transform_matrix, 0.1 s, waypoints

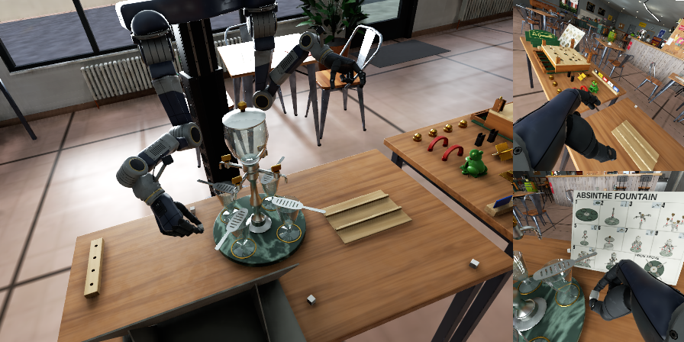R 547 -347 130, 17 57 -80, 96 -29 0, 5, tips 15 32 124, 16 59 126, 7 45 65, -10 42 57, -22 41 52. L 431 324 313, 67 -46 -58, -57 -82 -1, 85, tips 15 4 124, 24 -96 126, 7 -96 125, -10 -40 66, -21 -39 59. Base. Camera 1172 -470 765, -70 37 -61, 53 84 -10
right matrix: 0.227 0.958 0.173 0.547 0.771 -0.286 0.569 -0.347 0.595 0.004 -0.804 0.130; gripper: 0.005; thumb: 0.015 0.032 0.124; index: 0.016 0.059 0.126; middle: 0.007 0.045 0.065; ring: -0.010 0.042 0.057; little: -0.022 0.041 0.052
left matrix: 0.470 -0.571 0.673 0.431 -0.332 -0.821 -0.465 0.324 0.818 -0.005 -0.576 0.313; gripper: 0.085; thumb: 0.015 0.004 0.124; index: 0.024 -0.096 0.126; middle: 0.007 -0.096 0.125; ring: -0.010 -0.040 0.066; little: -0.021 -0.039 0.059
base: 0.000 0.000 0.000

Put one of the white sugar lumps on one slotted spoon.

right matrix: 0.265 0.943 0.202 0.565 0.756 -0.333 0.563 -0.328 0.598 0.003 -0.801 0.159; gripper: 0.000; thumb: 0.017 0.040 0.122; index: 0.017 0.050 0.123; middle: 0.007 0.044 0.065; little: -0.021 0.040 0.053
left matrix: 0.469 -0.581 0.665 0.431 -0.332 -0.814 -0.477 0.325 0.819 0.003 -0.574 0.313; gripper: 0.084; thumb: 0.015 0.003 0.124; index: 0.024 -0.097 0.126
